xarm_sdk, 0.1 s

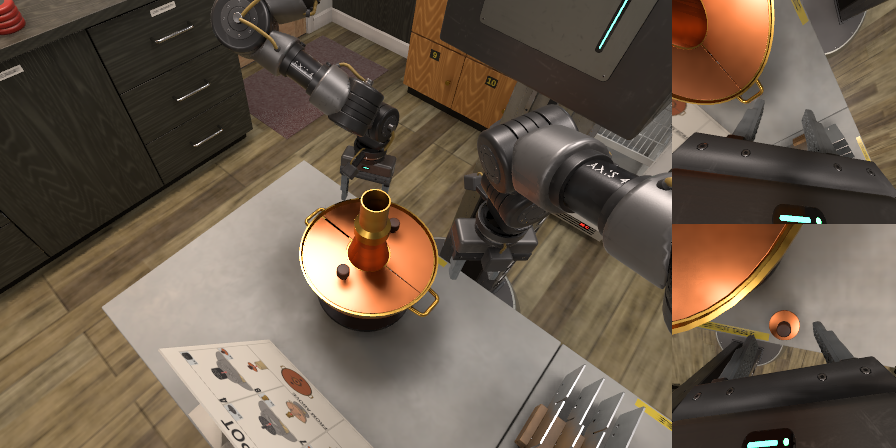R 285 -182 77, 15 8 -99, 50 -87 0, 78. L 336 127 211, 0 0 -100, -75 66 0, 54. Base. Camera 732 226 809, -39 -44 -81, -75 66 1
right.set_servo_cartesian([284.9, -181.5, 76.5, 179.9, -9.9, 30.0])
right.set_gripper_position(599)
left.set_servo_cartesian([335.6, 127.1, 211.1, 179.9, -0.1, -131.5])
left.set_gripper_position(416)
base.move(0.0, 0.0, 0.0)

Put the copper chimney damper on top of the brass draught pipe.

right.set_servo_cartesian([285.6, -180.2, 60.4, 179.9, -9.9, 30.0])
right.set_gripper_position(414)
left.set_servo_cartesian([335.3, 127.2, 211.3, 179.9, -0.1, -131.5])
